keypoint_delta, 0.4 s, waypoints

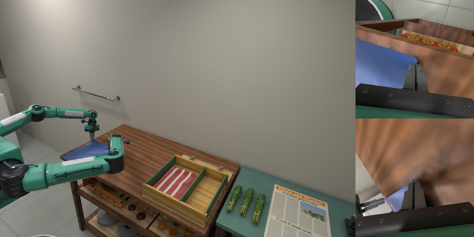R -451 887 1331, -32 76 56, 38 65 -66, 2. L -658 884 1459, -1 96 -29, 49 26 83, 2. Base. Camera 912, 2 41 91, 100 -5 0

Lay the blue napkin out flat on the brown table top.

R504503505502504498499498504 L509504514493497489498498497 B500500500
